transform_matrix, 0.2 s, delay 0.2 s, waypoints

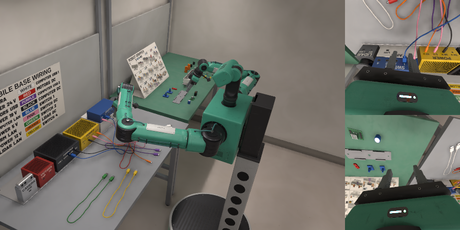R 435 -466 174, 39 13 -91, -32 95 0, 60. L 703 63 151, 34 -6 -94, 18 98 0, 31. Base. Camera -150 1436 1178, 29 -80 -53, -92 -39 9
right matrix: -0.863 -0.324 0.388 0.435 -0.295 0.946 0.134 -0.466 -0.410 0.001 -0.912 0.174; gripper: 0.060
left matrix: -0.925 0.177 0.337 0.703 0.168 0.984 -0.056 0.063 -0.341 0.004 -0.940 0.151; gripper: 0.031
base: 0.000 0.000 0.000

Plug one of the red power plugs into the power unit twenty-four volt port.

right matrix: -0.863 -0.323 0.387 0.436 -0.295 0.946 0.132 -0.466 -0.409 0.000 -0.912 0.174
left matrix: -0.714 0.634 0.296 0.625 0.585 0.773 -0.244 0.053 -0.384 -0.001 -0.923 0.101
base: 0.000 -0.001 0.000
